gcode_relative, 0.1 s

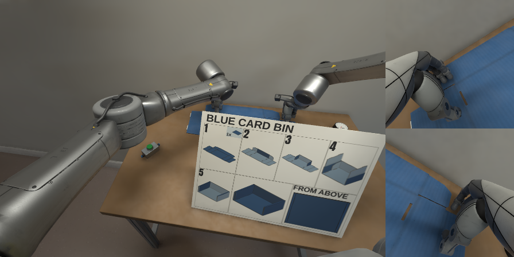R 623 -493 849, -16 2 -99, 87 -47 -15, 30, tips 14 19 122, 16 82 124, 6 47 80, -11 44 71. L 717 -220 867, -24 -7 -97, -92 33 21, 63, tips 12 -11 134, 25 -90 136, 6 -90 135, -11 -92 131. Base. Head -9 47. Camera 136 -16 1407, 67 -10 -73, -15 -99 0

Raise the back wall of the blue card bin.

T1 G91 G1 X-1.1 Y3.0 Z0.0 A0.0 B0.0 C0.0 S30.1
T2 G91 G1 X-0.4 Y0.1 Z-0.3 A0.0 B0.0 C0.0 S63.0
